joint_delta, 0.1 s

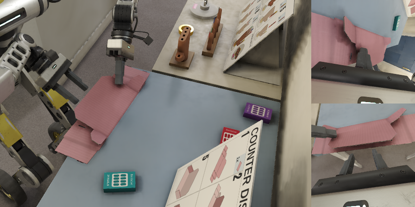R joints 96 9 -105 139 -142 97 -64, 332 21 30, 73 22 -65, 29 -96 0, 50. L joints 53 70 -56 132 80 -50 75, 397 132 38, 39 -62 -68, 13 -69 71, 0. Torso joints 256. Base. Camera 922 -432 753, -38 57 -73, 81 58 3

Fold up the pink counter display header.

R501501502499502499498500 L496492491494492490500500 T499
